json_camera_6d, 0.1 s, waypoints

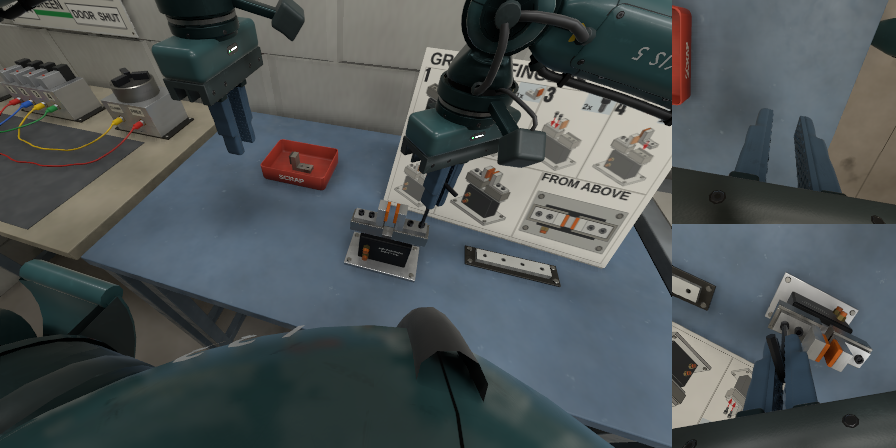R 134 -37 367, 0 65 76, -92 29 -25, 5. L -127 -114 357, 0 64 77, -30 73 -61, 20. Base. Head 17 50. Camera 1281, 0 -64 -76
{"right": {"position": [0.134, -0.037, 0.367], "rotation": [0.382, 0.705, -0.598, -0.924, 0.292, -0.247], "gripper": 0.005}, "left": {"position": [-0.127, -0.114, 0.357], "rotation": [0.955, 0.228, -0.191, -0.298, 0.732, -0.613], "gripper": 0.020}, "base": [0.000, 0.000, 0.000], "head": [0.296, 0.870]}

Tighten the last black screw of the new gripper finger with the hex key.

{"right": {"position": [0.134, -0.035, 0.370], "rotation": [0.376, 0.707, -0.600, -0.927, 0.288, -0.242], "gripper": 0.000}, "left": {"position": [-0.127, -0.114, 0.357], "rotation": [0.953, 0.230, -0.195, -0.301, 0.730, -0.613], "gripper": 0.020}, "base": [0.000, 0.000, 0.000], "head": [0.285, 0.864]}
